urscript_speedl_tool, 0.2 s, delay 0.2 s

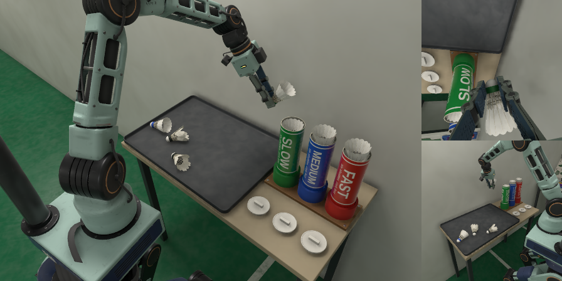R 153 596 871, 47 87 -14, 33 -3 94, 25. Camera 845, -4 66 75, 100 6 0

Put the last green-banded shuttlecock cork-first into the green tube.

speedl(in_tool([-0.107, -0.077, -0.041, 0.05, -0.68, 0.03]), a=5)
rq_move(216)
